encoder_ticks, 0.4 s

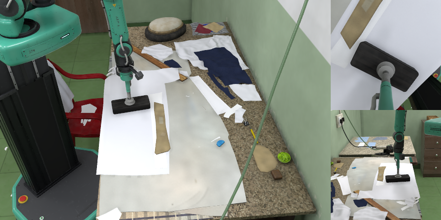R joints -49 47 30 97 -5 4 58, 306 269 28, 0 1 -100, -5 -100 -1, 0. Torso joints 855. Camera 1146 -456 944, -50 56 -66, 76 65 -2
1485,2586,2394,3147,1985,2096,2706,0,855

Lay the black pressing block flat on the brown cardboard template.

1485,2537,2387,3183,2019,2121,2578,0,855
